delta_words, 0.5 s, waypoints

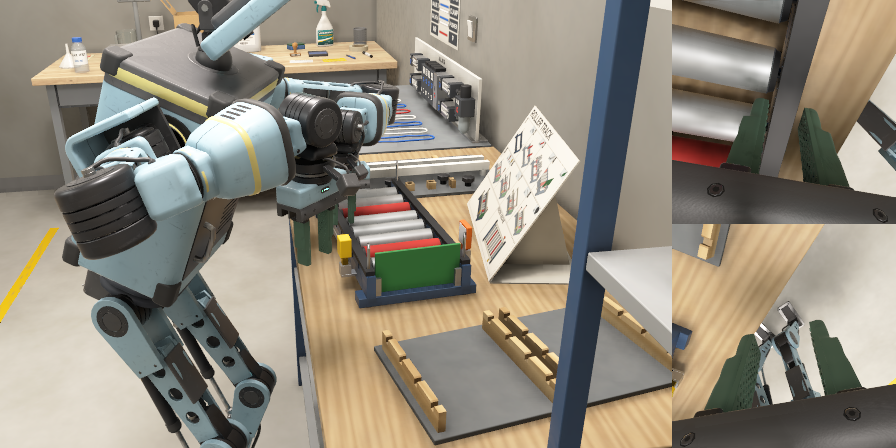R -44 461 938, 0 100 0, -61 0 -79, 41. L 1 591 1365, -1 100 0, -98 -1 -20, 25. Base. Camera 682, -1 41 91, 100 2 0

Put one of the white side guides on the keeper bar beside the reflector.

R right 0 L right 22 up 65 away 61 ccw 11 open 8 B500500500
